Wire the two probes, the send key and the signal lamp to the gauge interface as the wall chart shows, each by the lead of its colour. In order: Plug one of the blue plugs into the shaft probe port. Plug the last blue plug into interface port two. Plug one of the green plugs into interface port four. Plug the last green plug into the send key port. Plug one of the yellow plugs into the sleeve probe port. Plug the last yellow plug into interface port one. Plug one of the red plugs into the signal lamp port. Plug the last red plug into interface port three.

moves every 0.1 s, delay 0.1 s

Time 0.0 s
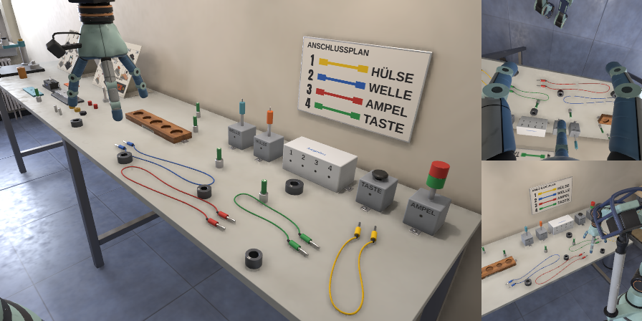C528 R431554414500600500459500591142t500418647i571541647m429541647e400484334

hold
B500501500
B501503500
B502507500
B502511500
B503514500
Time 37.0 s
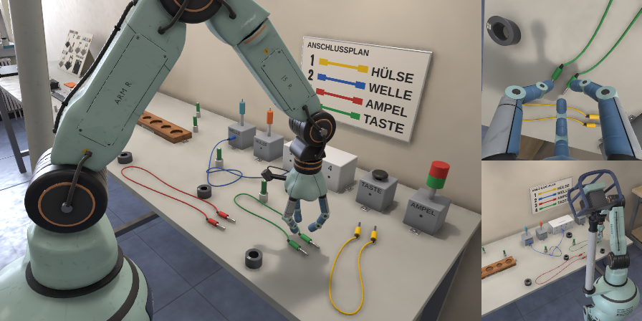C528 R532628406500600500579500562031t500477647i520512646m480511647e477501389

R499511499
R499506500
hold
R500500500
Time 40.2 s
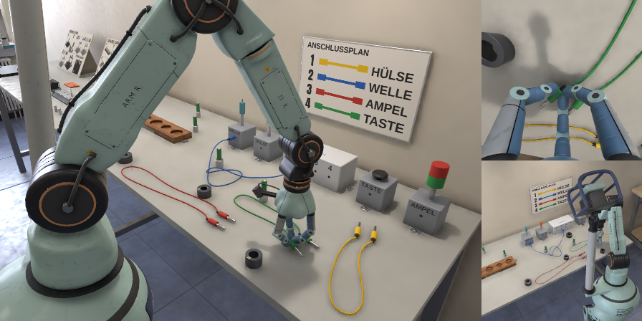C528 R528637408500600499580501560006t500485644i505506643m494506642e480505392

R503475508500495500500m515489489
R505469513499487500500i482487486
R507466518499478500500
R508469521500472500500t500520489i480486484m517488487
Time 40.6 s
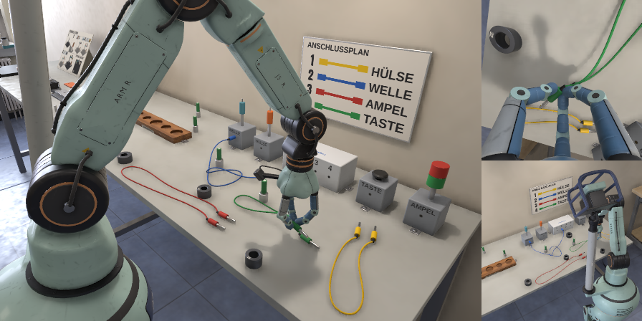C528 R530625412500600499570501571006t500484645i505506644m494506642e474500391

R508475523500469500500t500523487i477484480m520486484
R509480525499468500500t500525485i475482477m522484481
R510483527499468499500t500526484i474482475m524483479
R511488530500468499500
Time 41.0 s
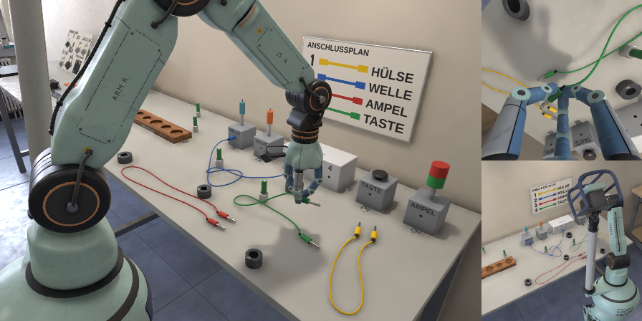C528 R534613424502600498523502597005t500485645i505506643m494506642e471499394

R511492531500469500500
R513497532500468500500
R514502533501468499500
R513507532501468499500
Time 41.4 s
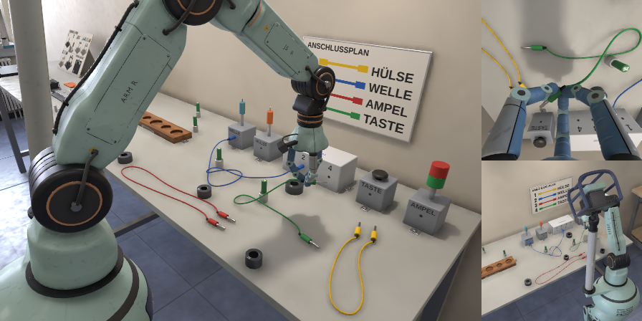C528 R540611436503600499481502598005t500485645i505506643m494506642e474502398

R512511530501468499500
R511517528501467499500
R510522526501468499500
R510525525501473499500
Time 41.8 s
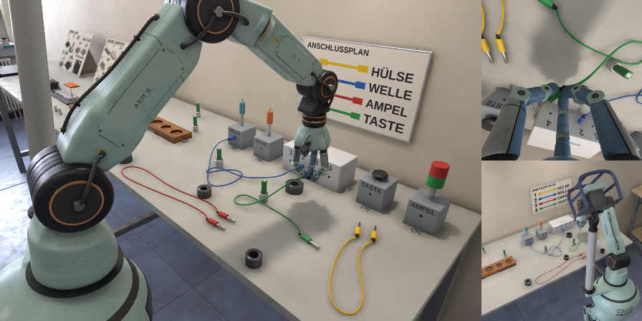C528 R545618449503600501436501577005t500485645i505506643m494506642e480510406

R510525524501480499500
R510522521501488500500
R510518517500495500500
R508512511t500524485i476483478m522485481
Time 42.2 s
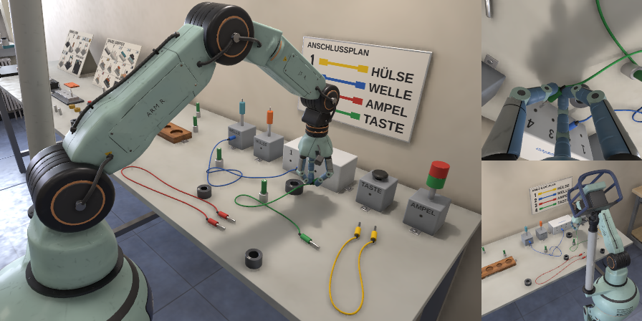C528 R550628459503600502418501558005t500485645i505506643m494506642e486521413

R506508507501500499500t500518490i482486486m516488488
R504504503
hold
Ri482486485
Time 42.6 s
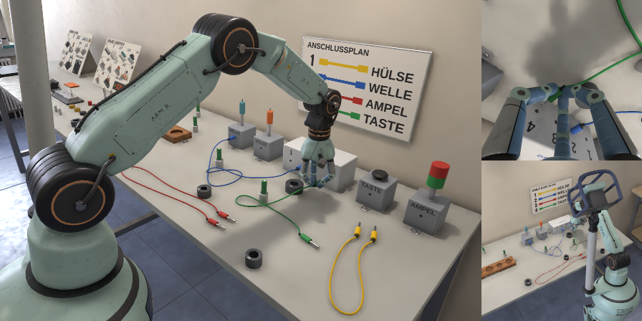C528 R552631462504600503418501558006t500484645i505506644m494506643e489526415

hold
hold
R501501501500498500500
R503502503501496499500
R504502503501496499500
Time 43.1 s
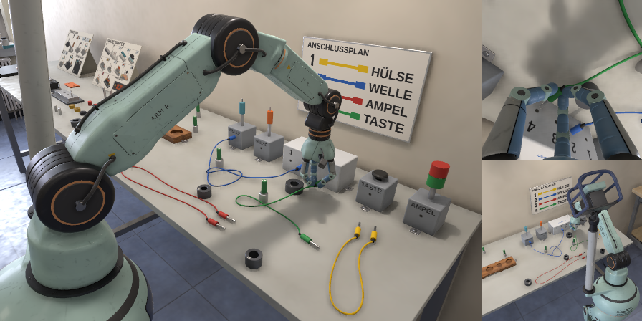C528 R553631462504600504417502555006t500484645i505506644m494506643e489526415

R504501503
R504500503
R504500503
R503501504
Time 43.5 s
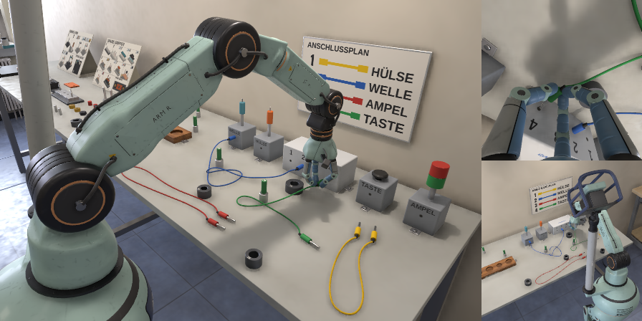C528 R554631463504600504416502554006t500484645i505506644m494506643e490527416

R503501505
R504500504
R503500503
R502500502
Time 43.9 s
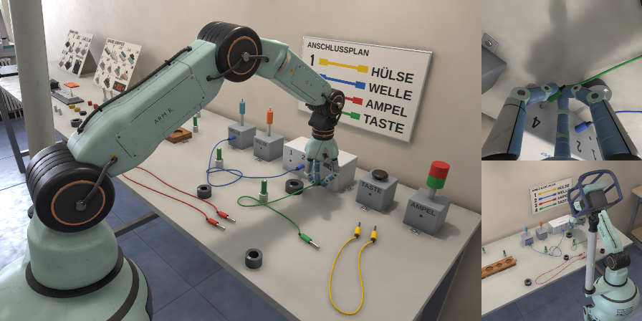C528 R556631465504600504416502554006t500484645i505506644m494506643e491530417

hold
hold
R502499502504499496500
R504499505507499493500
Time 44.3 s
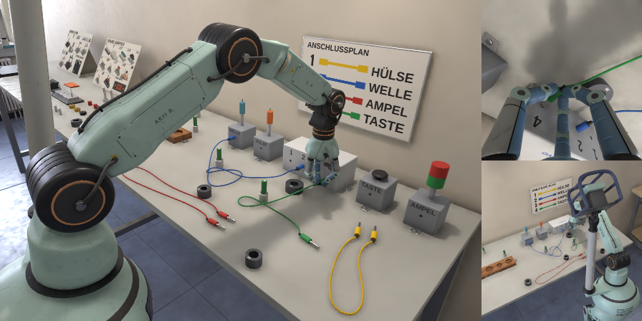C528 R557632466505600505416502554006t500484645i505506644m494506643e491530417

R506499506509500491500t500520489i480485483m517487486
R508501508510500490500t500523487i477483480m520485483
R509501509510500490500t500525485i474482476m523484479
R510500510509500490500t500526484i473481474m524483478
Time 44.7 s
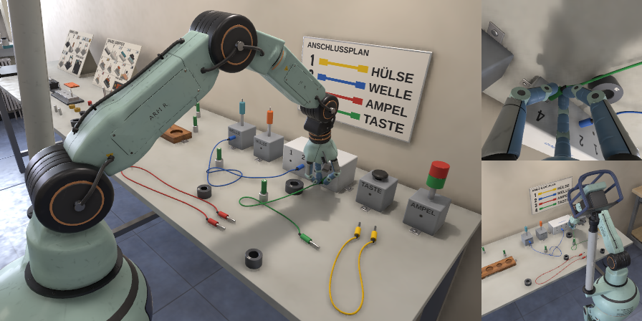C528 R558631467520596518416507554006t500485645i506507644m495507642e488523414

R512501512506500494500
R512502513
hold
hold
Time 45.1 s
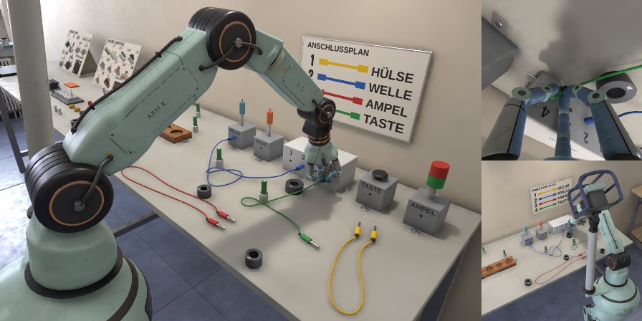C528 R561631469524595522417508555006t500486645i506507644m496508642e488523414

R503502504i473480475m523483479
R500501500500499500500t500518490i480485484m516487487
R499500499t500505498i497495497m501496498
R497498498t500494501i512503502m488503503
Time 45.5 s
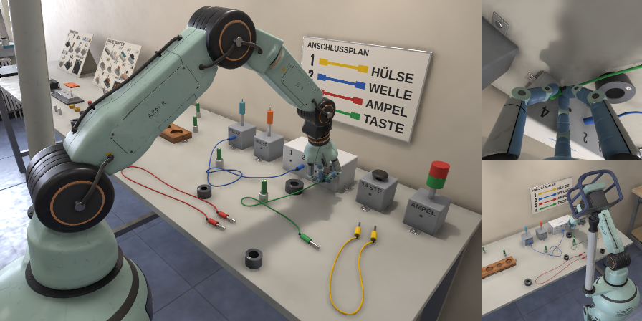C528 R560631469523595522416508554006t500485645i505507644m495507643e487523413

R496494496500500500500t500493502i514504503m487504504
R495490494t500492501i517505503m488504503
R494486491i518505504m493503502
R493484486500501500500t500498500i515504502
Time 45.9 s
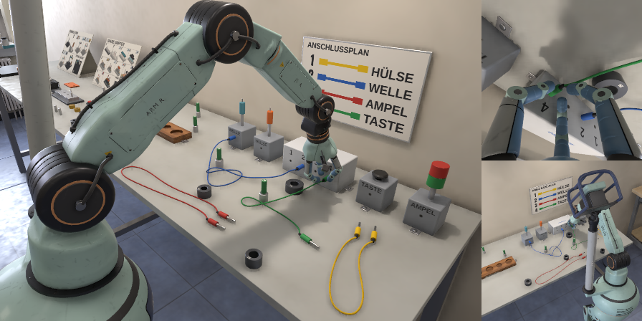C528 R559628467524595522416508554026t500478647i516511646m482510646e486520412

R491487478499508501500i503501501
R489490472498516503500i497499500
R490493472497524504500i495498500
R491497476497529504500
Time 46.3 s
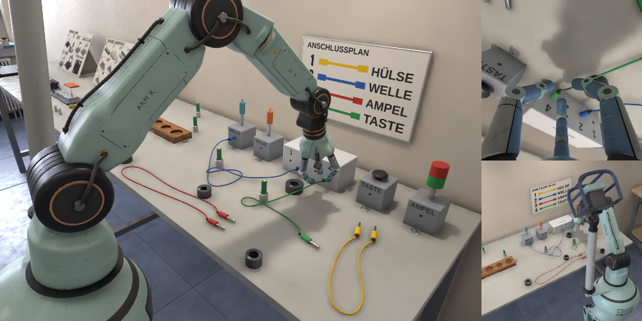C528 R554622457525595517426507567032t500476647i523512647m481511647e481512407

R493499479498531505500
R494500479498531505500
R494500478498532505500
R494500478499532505500
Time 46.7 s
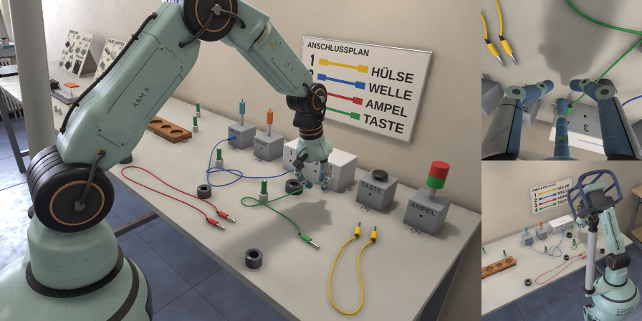C528 R551622447522597503464505593030t500477647i521511647m480511647e479509406

R495500478500532505500
R495500478500531506500
R495501478501531506500
R496502478502531505500
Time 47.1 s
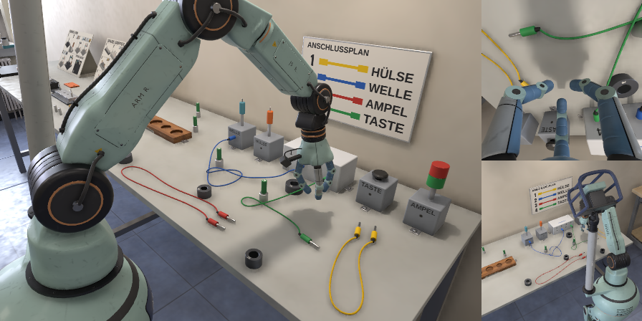C528 R547622436512599494518503598030t500477647i521511647m480511647e480509403

R495503478502531504500
R495503477503531504500
R494503477503531504500
R494503477503530504500
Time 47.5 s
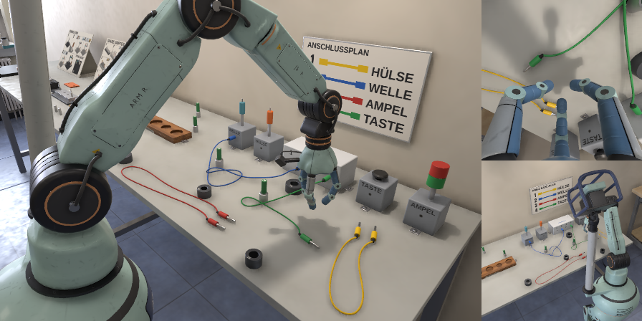C528 R544623426504600495561502579030t500477647i521511647m480511647e481507398

R493503476504528503500
R493504475504523502500
R493506476502514501500
R494508479500507500500
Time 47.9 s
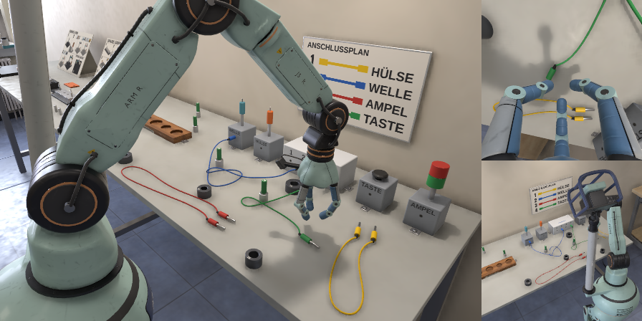C528 R541625417500600500583500556030t500477647i521511647m480511647e480506394

R495509486
R497508494
R500505498
hold
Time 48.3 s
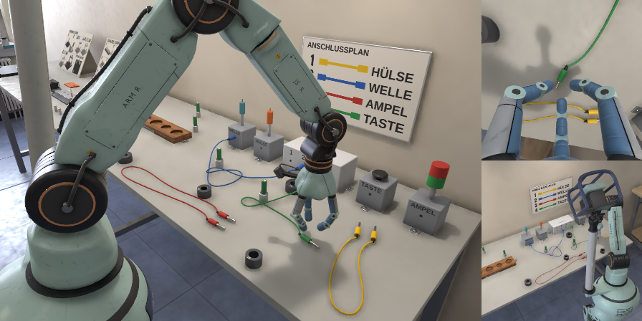C528 R539629411500600499585500553030t500477647i521511647m480511647e481505392

hold
hold
R498507503501498500500
R496514505501496501500
R495516506500495501500
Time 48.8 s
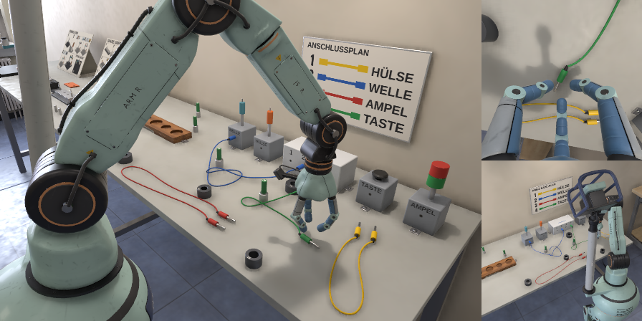C528 R539630412500600500584500554030t500477647i521511647m480511647e481506392

R496516507500495500500
R497514505
R499512503
R500510502
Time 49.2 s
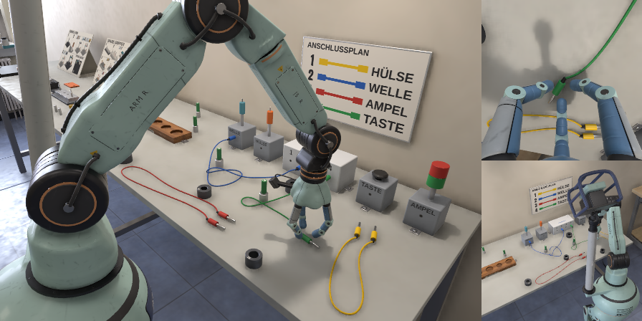C528 R537637415499600500581501559030t500477647i521511647m480511647e485510395

R501508501t500505500i495498500m505497500
R501505500
R500503499t500505500i495497500
R499504498t500505500i495497500m505497500
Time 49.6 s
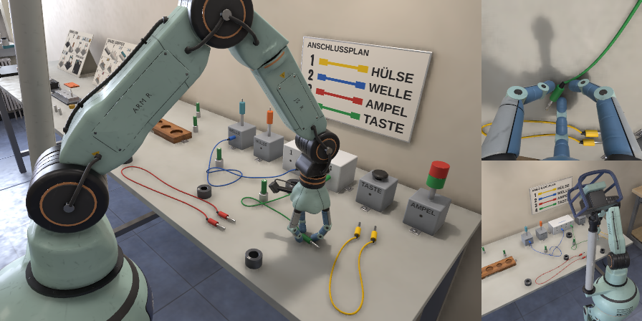C528 R538640415499600500581500559024t500480647i518510647m483510647e486511395

R499505499t500501500i495497500m505497500
R499506499t500499500i495497500
Ri495497500m505496500
Ri495498500m500499500
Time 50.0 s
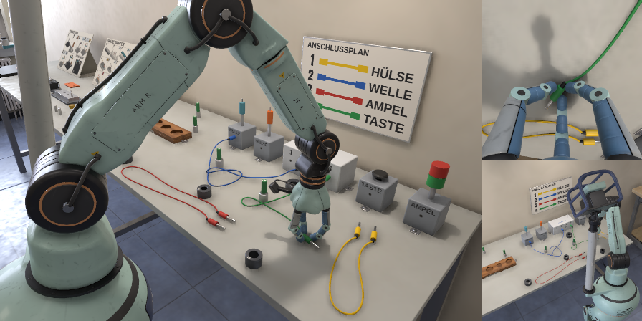C528 R538640415500600500581500559016t500482647i512507647m487508647e486511395

Rt500501499i498499499m501499499
Rt500513494i486492491m514491491
R499506499t500523488i474485480m527484480
Rt500529483i468481471m532481472
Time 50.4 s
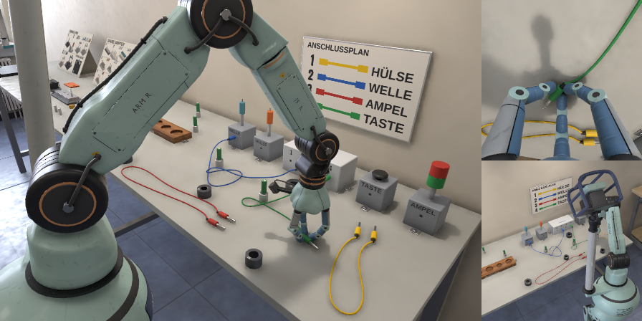C528 R538640415500600500581500559012t500482646i509506646m489507646e486511395

Rm528482475
Ri472482473
Rm526482476
hold
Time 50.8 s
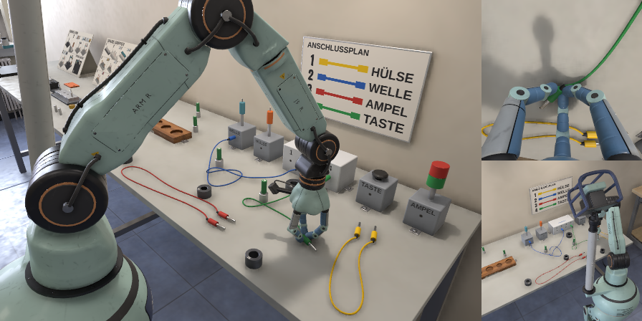C528 R537640415499600500581501559005t500484645i506506644m495506643e486511395

R500500501501500500500
R499495501
R499490501t500525486i474483477m524483479
R501486500500500500500t500519490i480486484m518487486
R504481501500498500500
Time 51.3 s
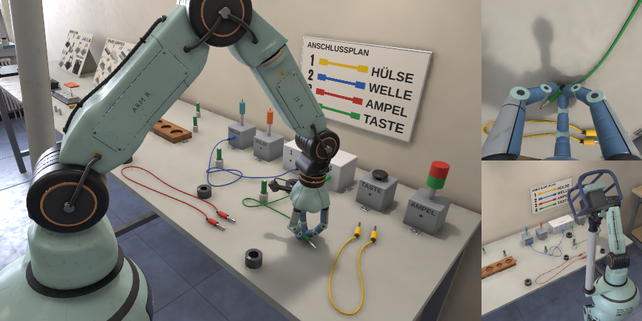C528 R537638415499600500581501559005t500484645i506506644m495506643e484509394

R506475503500494500500
R508471506500485500500
R511470508499477500500
R513473508499472500500t500521489i478485482m519486484
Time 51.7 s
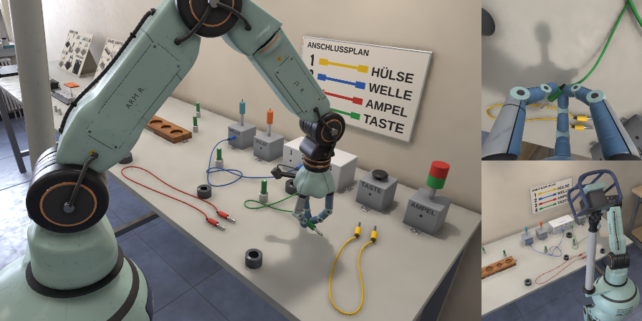C528 R540626417499600500570501571006t500483645i506506645m495506643e480505393

R513476507500470499500t500524487i475484479m522484481
R513478508500469499500t500526484i473482475m525483477
R515479511500468499500t500527483i472482473m526482475
R519485512500468499500
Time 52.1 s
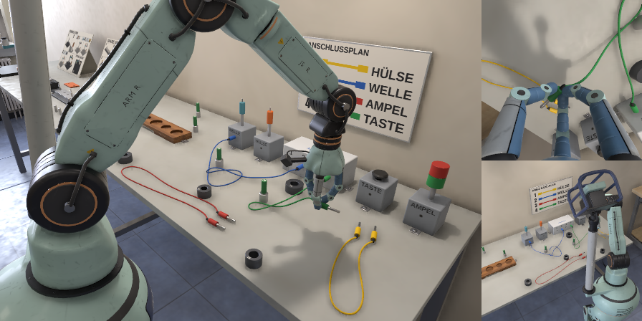C528 R546615420500600499531500595005t500484646i506505644m495506643e479505394

R523491512500468499500t500527483
R525497513500468499500
R524503514500468499500
R523509513500468499500
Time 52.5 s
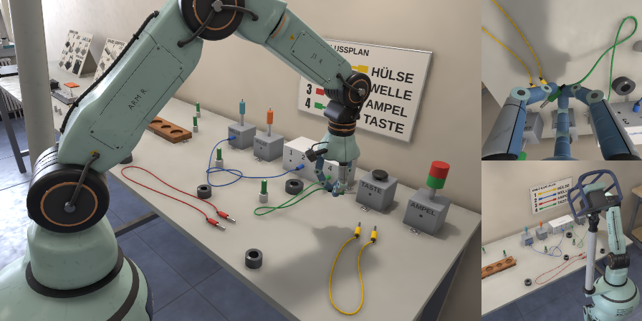C528 R557612425502600500482500598005t500484645i506505644m495506643e485511396

R523514512501469498500
R520517511501469498500
R517519511501469499500
R516523512501472499500
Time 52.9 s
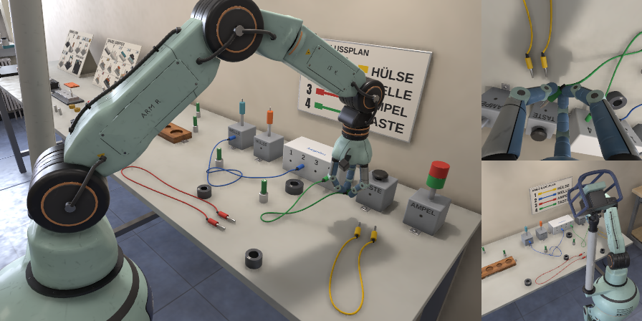C528 R565617430503600501443500582005t500484645i506505644m495506643e491518399

R516525511501478499500
R515522511501487499500
R514518510501494499500
R510512508
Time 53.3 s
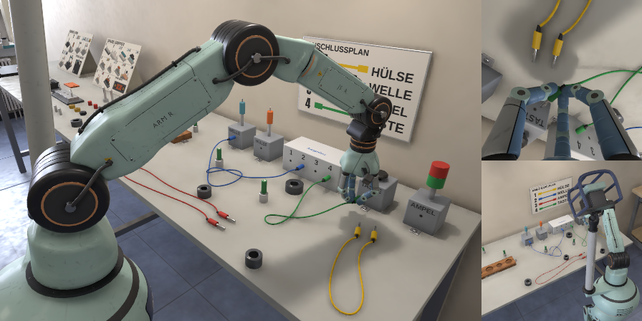C528 R572627435502600503419500559005t500484645i506505644m495506643e498529402

R506506506t500522487i477485480m521485482
R503503503t500519490i480487484m518487486
R501501501
hold
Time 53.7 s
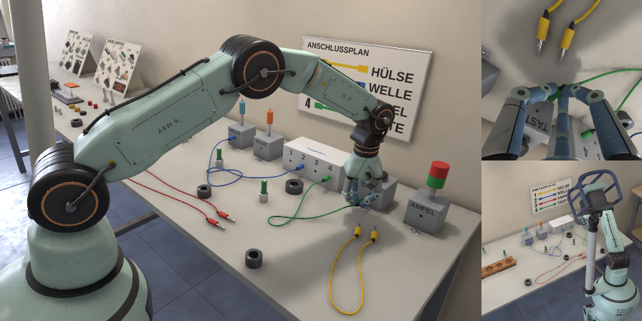C528 R576631437503600504418500558005t500484646i506505644m495506643e500534404

hold
R501500501500500499500
R503500503500499498500
R504500504500498498500
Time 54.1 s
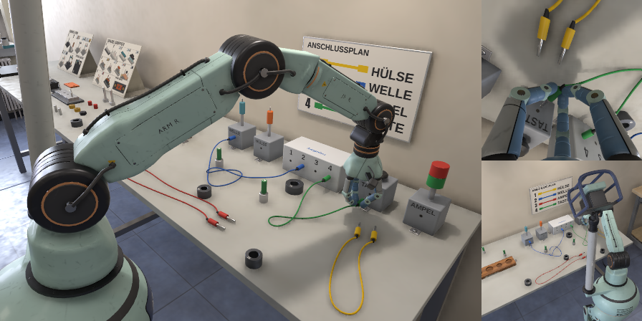C528 R576631438504600504418501558005t500483646i506505644m495506643e500534404

R503500503
R502500502
R503500503
R503501504
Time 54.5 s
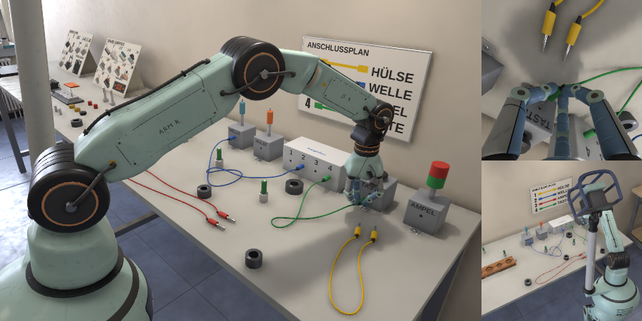C528 R577631439505600504417502556005t500483646i506505644m495506643e501535404

R504501504
R504500504
R504500504
hold
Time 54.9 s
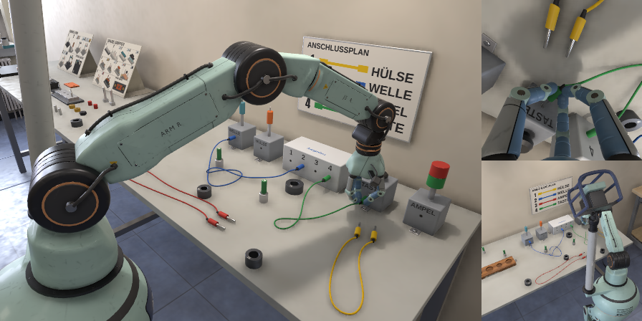C528 R579631441505600504417502556005t500483646i506505644m495506643e502537405

hold
hold
R502500502504500497500
R504500504507500494500
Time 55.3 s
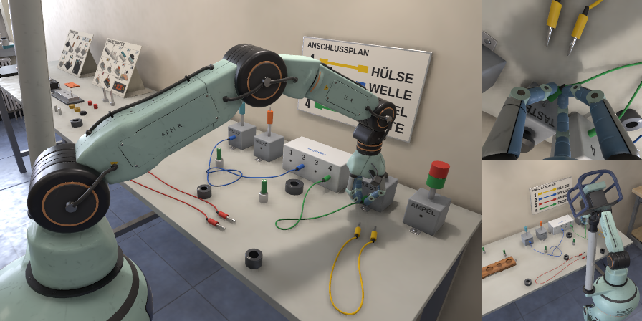C528 R580631441506600505417502556005t500483646i506505644m495506643e502537405

R506500506508500492500t500521488i478486482m519486484
R508501508508500492500t500524486i475484478m522484480
R509501508508500492500t500526484i473482475m525483477
R511501509508499492500t500527483i471481473m525482476
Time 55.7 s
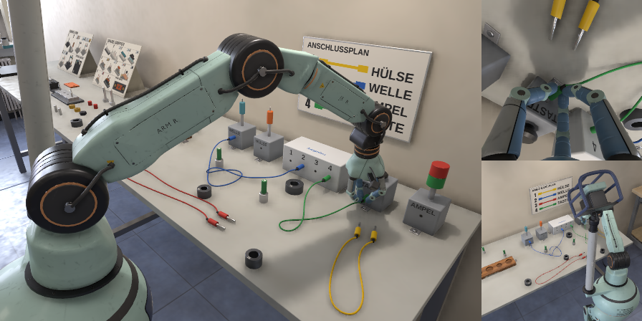C528 R581631443515598514418505557006t500484646i507506644m496506643e500533403

R513502511
R513502511502500498500
R510502509
hold
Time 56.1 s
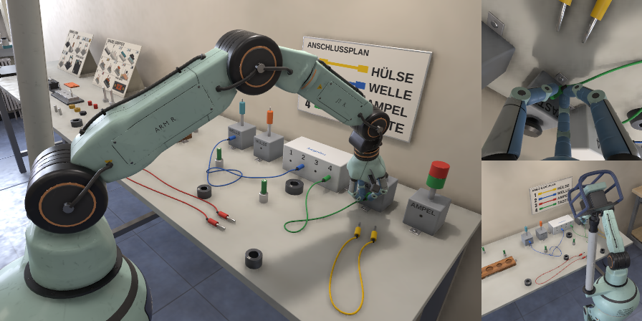C528 R584631445521596520418506557006t500486645i507507645m497507643e500532403

hold
R504502503t500522486i473481476m522483479
R501501500500500500500t500512494i486489489m509491491
R499500498t500499500i504499499m493501501
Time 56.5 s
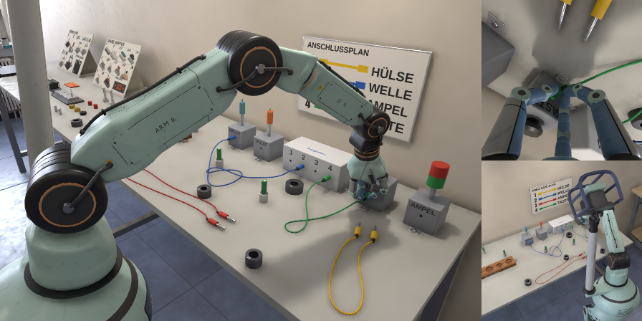C528 R584631445521596520418506557006t500486645i507507645m497507643e499531403

R498497497t500493502i512504502m486505503
R497493496t500493502i514504503m487504504
R495489495t500492502i516505504m488504503
R494486493t500496501i516504503m491502502
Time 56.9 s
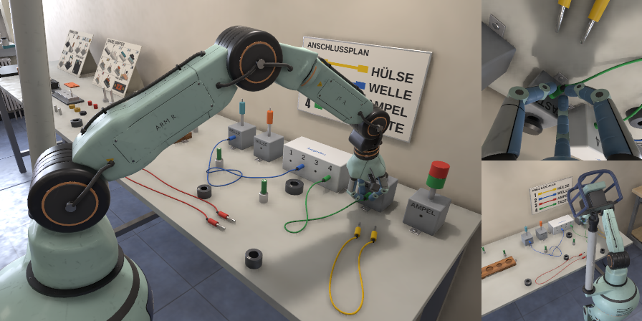C528 R583629444521596520418506557021t500479647i513510645m485511646e498528402

R493484490500499501500t500499500i510502502m495501501
R492487483497497503500i501500500m499500500
R491492475494495505500i496499499
R491499470491493508500i495499499
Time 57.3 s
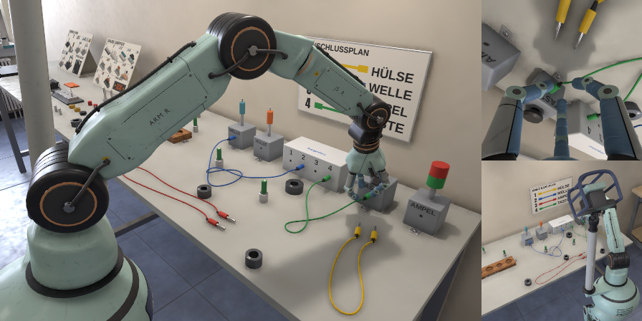C528 R580623439519596519417506555034t500477647i525513647m479512647e496524399

R492504471489492509500
R493507474489492509500
R494509477491493507500
R496513484494495505500
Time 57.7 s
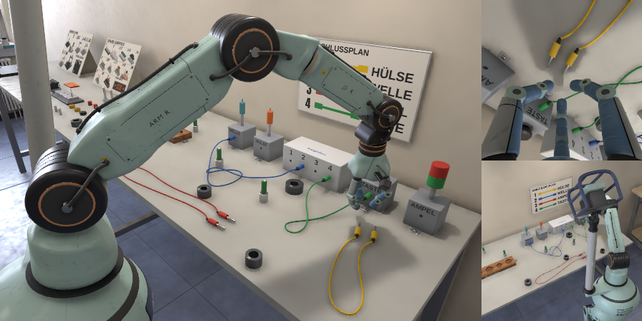C528 R575624426505600506411502545031t500477647i520512647m480512647e497525397

R497515491496498502500
R498514496498499501500
R498510499
R499505500
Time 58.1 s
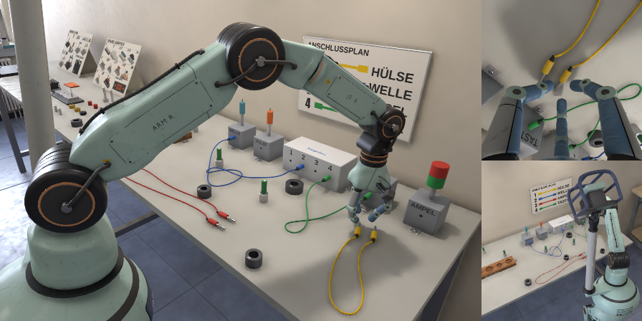C528 R573631421500600500409500540031t500477647i520512647m480512647e500528397

hold
hold
R495509495500501500500
R491518491500503500500
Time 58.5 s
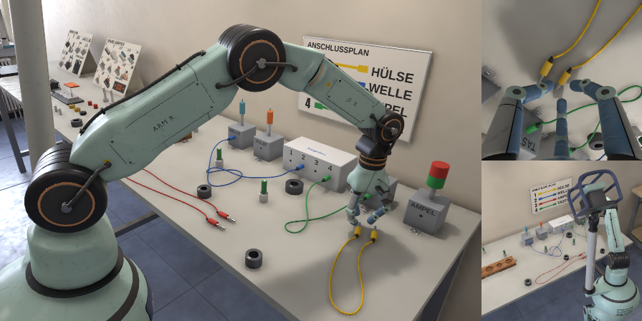C528 R573631421500600500409500540031t500477647i520512647m480512647e500529397

R494518493
R498513497
R500509500
R500507500t500506500i496498500m505497500
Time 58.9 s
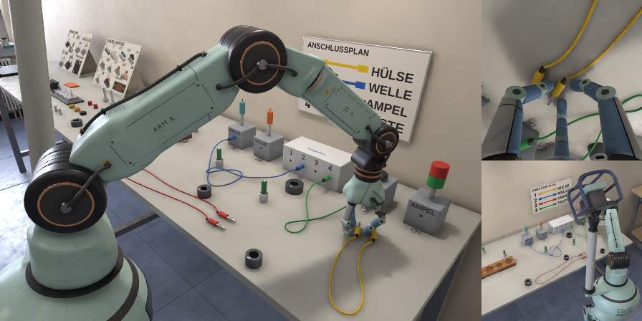C528 R571639418500600500410500543031t500477647i520512647m480512647e501530396

R500505500
R500503500i496498500
R499504501t500506500i496497500m505497500
R499505501499500500500i496497500m505497500
